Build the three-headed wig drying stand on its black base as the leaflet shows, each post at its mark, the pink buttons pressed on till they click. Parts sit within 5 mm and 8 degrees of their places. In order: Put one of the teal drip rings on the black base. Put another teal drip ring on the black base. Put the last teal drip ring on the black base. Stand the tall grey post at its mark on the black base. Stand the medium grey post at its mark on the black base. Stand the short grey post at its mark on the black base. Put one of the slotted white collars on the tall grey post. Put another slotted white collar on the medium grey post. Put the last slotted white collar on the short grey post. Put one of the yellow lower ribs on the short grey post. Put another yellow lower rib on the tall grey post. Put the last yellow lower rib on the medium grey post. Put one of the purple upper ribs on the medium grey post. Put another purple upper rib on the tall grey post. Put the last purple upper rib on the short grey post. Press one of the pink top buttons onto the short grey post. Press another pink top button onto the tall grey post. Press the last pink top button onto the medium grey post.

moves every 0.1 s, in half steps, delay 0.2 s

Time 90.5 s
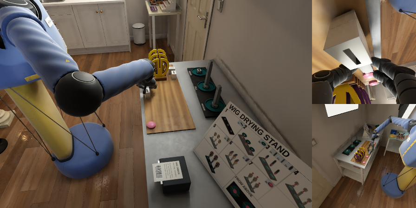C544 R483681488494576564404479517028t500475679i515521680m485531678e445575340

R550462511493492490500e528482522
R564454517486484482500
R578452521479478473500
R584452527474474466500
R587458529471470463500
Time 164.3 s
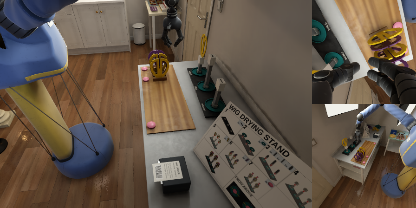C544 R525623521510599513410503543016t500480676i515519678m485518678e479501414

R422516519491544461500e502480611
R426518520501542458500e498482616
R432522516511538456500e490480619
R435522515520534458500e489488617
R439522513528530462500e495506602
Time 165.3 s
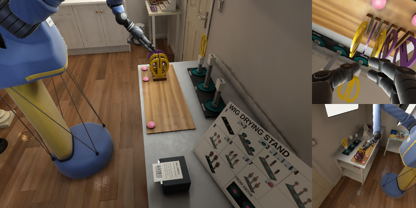C544 R492634529569573499474525593016t500480676i515519678m485518678e476492472

R464542512531508492500e469522611
R482542510518504496500e473520585
R498532507e482512548
R508520504502502499500e499510511
R509508501e511508488
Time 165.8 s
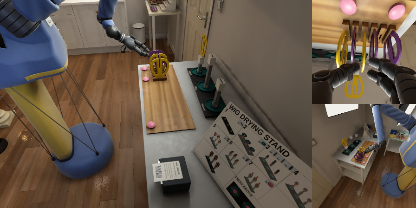C544 R483644532577563513485498599016t500480676i515519678m485518678e468496501

Re512504484
hold
hold
hold
R511506503
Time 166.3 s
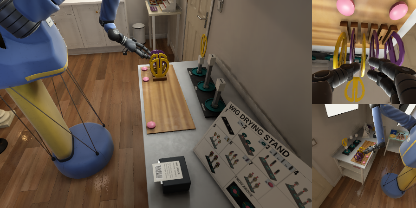C544 R485648532577563513486497599016t500480676i515519678m485518678e467498504

R527514504500502500500
R528518503
R520514502
R507506502
hold
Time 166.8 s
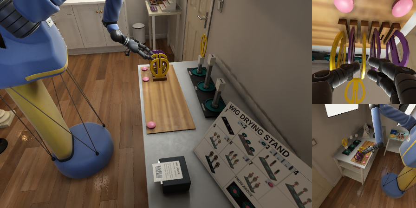C544 R490650533577563512487497599016t500480676i515519678m485518678e470500500

hold
hold
Rt500504500i500496500m500495500
Ri500495500m500494500
Rt500504500i500495500m500494500
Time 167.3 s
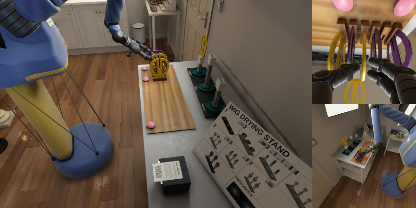C544 R491651533577563513486497599016t500480676i515519678m485518678e471501499

Rt500504501i500495500m500494500
Rt500504501i500495500m500494500
Rt500505500i500495500m500495500
Rt500502499i500499499m500498499
Rt500511494i500492496m500491495
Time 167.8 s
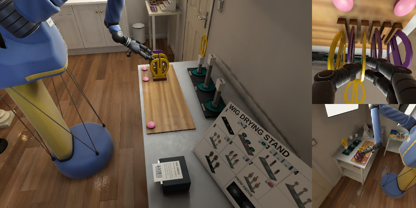C544 R491651533577563513486497599003t500485677i515512678m485511679e472501499

R499496503t500521489i500485492m500484491
R499492503t500527485i500479490m500479489
R496486501
R496480501e498482488
R496474501
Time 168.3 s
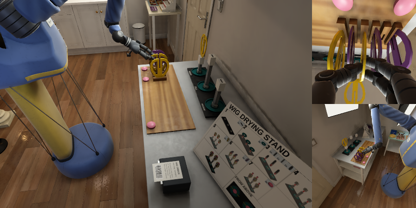C544 R491651533577563513486497599000t500488676i515510677m485509678e471501498

R496472501
R496470501
R498472501
R496476501
R496484501
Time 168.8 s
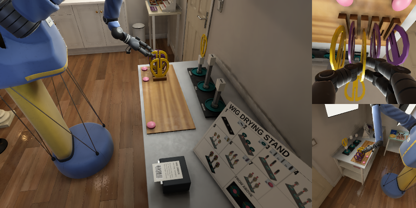C544 R491645533577563513486497599000t500488676i515510677m485509678e470495496

hold
hold
hold
R496482501
R497462503e492470475
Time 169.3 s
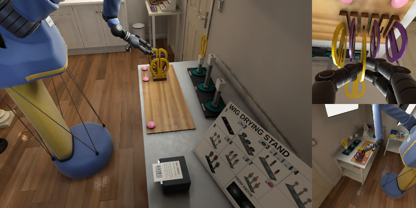C544 R491642533577563513486497599000t500488676i515510677m485509678e469492494

R497444503e486452463
R497430503e484444451
R496412501e479432435
R494402500e470422428
R487398498496500501500e461420431
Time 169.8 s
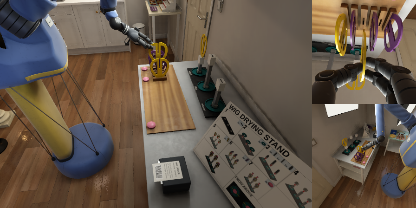C544 R491629533577563513486497599000t500488676i515510677m485509678e465482488

R482400491489500504500e457422432
R500414479475504512500e465434417
R522432465461506523500e479454404
R540450462459500536500e497478387
R549462463464494545500e511496385
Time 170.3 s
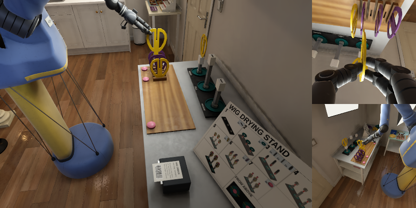C544 R489606530574567506487505599000t500488676i515510677m485509678e454461470

R553470464472486549500e521512382
R553470464482478550500e521522382
R550474465493472551500e521530377
R547478464503468547500e521538382
R548482466511464541500
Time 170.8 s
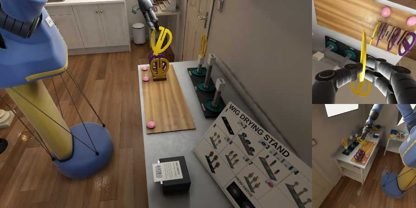C544 R503596519540591490467525591000t500488676i515510677m485509678e455459440

R548484468518460536500
R546484468526458529500
R545484469531456524500
R541484470535456516500e504560396
R538486475539456509500e509576396
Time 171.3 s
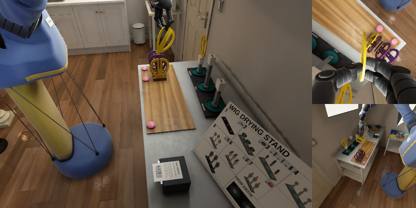C544 R515593510506599513433495574000t500488676i515510677m485509678e459471409

R536488476540458502500e518608387
R536492474539460498500e523630390
R536494474541462491500e512626400
R534494476542464486500
R531492478542464480500
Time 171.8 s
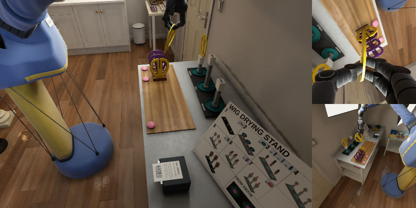C544 R525590503490589545411472536000t500488676i515510677m485509678e462493381

R529490480543466476500
R536492476541468472500
R546492473541472470500
R562490465531480477500
R578486456518490486500e511538496
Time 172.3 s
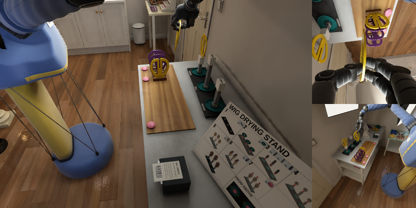C544 R536588497488570571401487496000t500488676i515510677m485509678e459513362

R586484455510496493500
R586488455
R587486457
R587486457
R584490462
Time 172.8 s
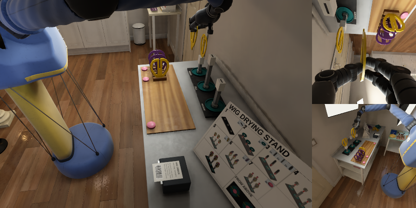C544 R558585485488561578401497487000t500488676i515510677m485509678e462520362

R584496467
R572498477
R558500485
R538504494
R520508502
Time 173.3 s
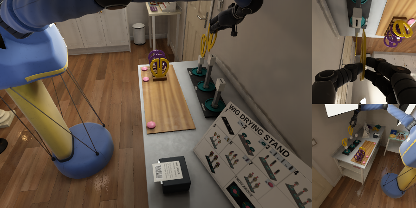C544 R579584476488561579401497487000t500488676i515510677m485509678e471518377

R505510503
R499510503
R496506501
hold
hold
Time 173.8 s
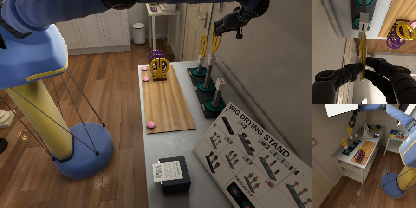C544 R585588475488561578401497488000t500488676i515510677m485509678e474520382

R496500501
R497502499497502499500
R497504499
R497504499500502500500
R497502499500502500500
hold
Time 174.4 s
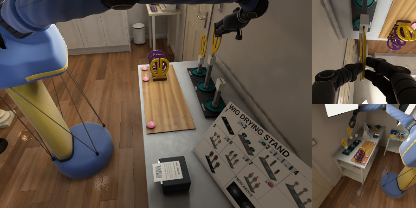C544 R585589474489562578401497489000t500488676i515510677m485509678e474520382

hold
hold
hold
R494498500
R494502500
R494504500
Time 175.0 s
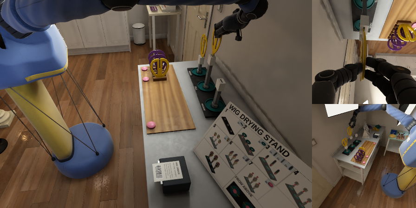C544 R585590474490562578401497489000t500488676i515510677m485509678e474520381

R494504502
R496504501
R496502501
R496500501
hold
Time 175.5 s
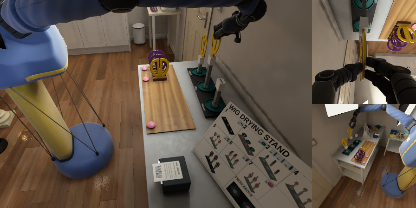C544 R585592474490562578401497489000t500488676i515510677m485509678e474521380

hold
hold
R497504503t500525487m500479489
R497514503503500501500
R496516501
R496514501
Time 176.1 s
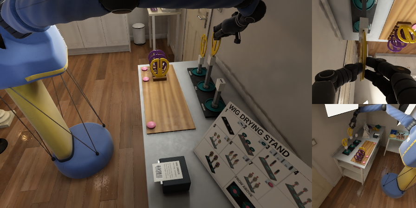C544 R585593474490562578401497489000t500488676i515510677m485509678e474522380

R496508501
R494504502
R494500502
hold
hold
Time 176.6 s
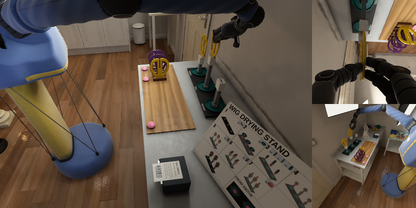C544 R585596474490561579401497489000t500488676i515510677m485509678e474524380

R499500503
Rt500519491i500485493m500484492
R497498503t500507497i500495498m500494498
Rt500499500i500501500m500501500
R497496503t500498500i500502500m500502500
Rt500497500i500503500m500503500
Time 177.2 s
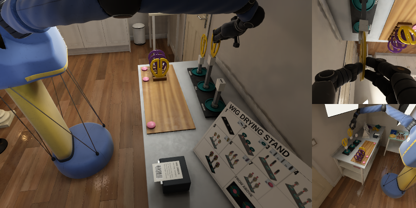C544 R585596474490561579401497489000t500488676i515510677m485509678e474525380

R496496501t500496500i500504500m500504500
Rt500494500i500506500m500507500
Rt500496500
R496494499
R497490490
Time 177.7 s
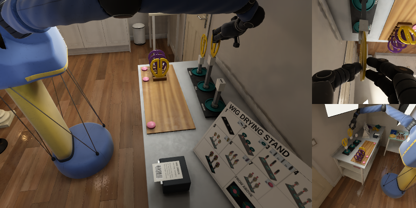C544 R585596474490561579401497489008t500483676i515514677m485513678e474525380

R500484479
R498472463
R495464451
R469466451
R441478460
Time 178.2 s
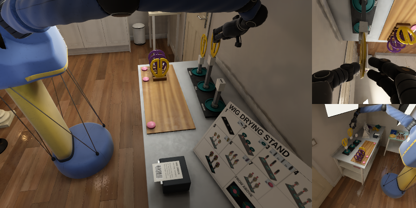C544 R585594469490561579401497490016t500480676i515518678m485518678e473523379

R417502485
R406524509
R403536531
R406536541
R407540545
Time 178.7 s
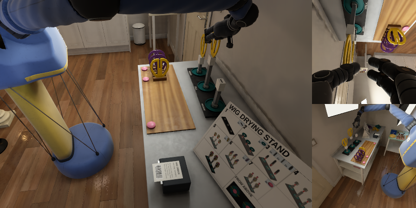C544 R569592462490561579401497490016t500480676i515518678m485518678e462522362

R410544546497500503500
R414542547487508513500
R424536544476520524500
R437526539468528531500
R450520533462532531500
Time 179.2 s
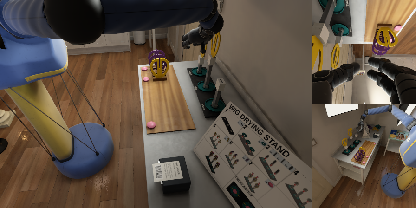C544 R546604473490564576401493493016t500480676i515518678m485518678e454529350

R455518531459534528500
R457520531457536524500
R457518529458538520500
R455516529458540514500e534456565
R454518532458542507500e533452569
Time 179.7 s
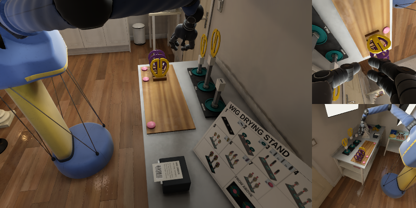C544 R533611482491583555409471529016t500480676i515518678m485518678e459523358

R452522534458544501500e536452579
R450524535460546494500
R447526538462546487500
R443528537466544479500
R440532541472544473500e534458611
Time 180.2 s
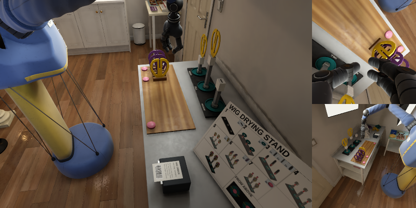C544 R521618489502597523432485571016t500480676i515518678m485518678e467510376

R437534539480542464500e529452621
R435536540488540458500e529462629
R435538538498534454500e532484624
R436540537508526453500e532500626
R438538537521518455500e527514617
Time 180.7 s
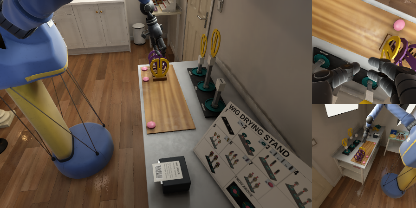C544 R507627498533594495466517593016t500480676i515518678m485518678e476499406

R438538541531512459500e527526617
R440538541533506466500e520524620
R444540541531500477500e515528611
R458536533521498487500e507520592
R472530524511498494500e497504577
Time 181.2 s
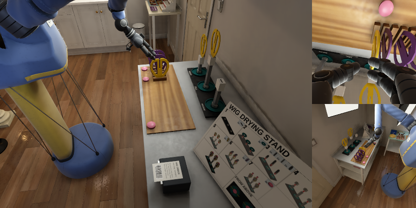C544 R492638509565576504487506599016t500480676i515518678m485518678e483501441

R490522514e495498544
R502514506
R506506500500500500500
hold
hold
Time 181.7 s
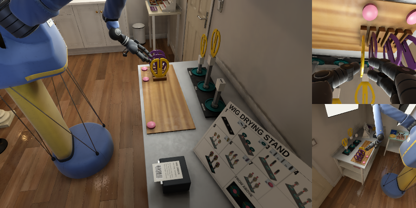C544 R487645515570571512486497599016t500480676i515518678m485518678e483502460

hold
hold
R508512504
R518524503500502500500
R521526500
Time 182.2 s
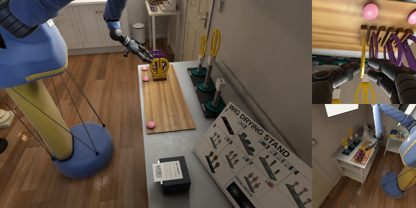C544 R488646514570571513486496599016t500480676i515518678m485518678e483503459

R517516501
R507506502
hold
hold
hold
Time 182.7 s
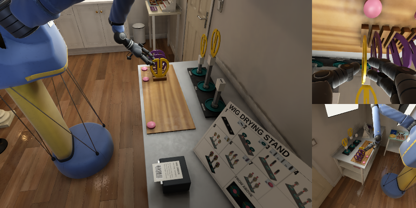C544 R493651515570571512487497599016t500480676i515518678m485518678e486508455

R498498501
Rt500504501i500496501m500495500
hold
Rt500504500i500496500m500495500
Rt500506500i500494500m500495500
